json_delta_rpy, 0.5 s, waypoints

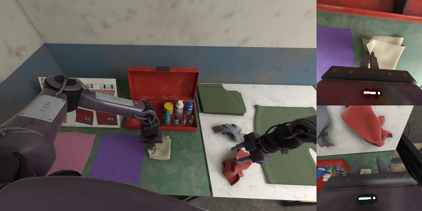R 432 -250 133, -11 41 -91, -97 -26 0, 44. L 410 140 20, 1 -4 -100, 26 -96 4, 5. Base. Head 17 52. Camera 127 21 758, 59 18 -79, 30 -96 0

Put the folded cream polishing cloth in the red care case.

{"right": {"position": {"x": 0.2, "y": -0.3, "z": 0.2}, "rotation": {"roll": -0.2, "pitch": 0.0, "yaw": 0.1}}, "left": {"position": {"x": 1.2, "y": -2.6, "z": 42.5}, "rotation": {"roll": -0.7, "pitch": 0.0, "yaw": -0.2}, "grip": 0.04}, "base": {"forward": 0.3, "left": 0.1, "turn_left": 0.0}, "head": {"pan": 0.1, "tilt": 0.0}}
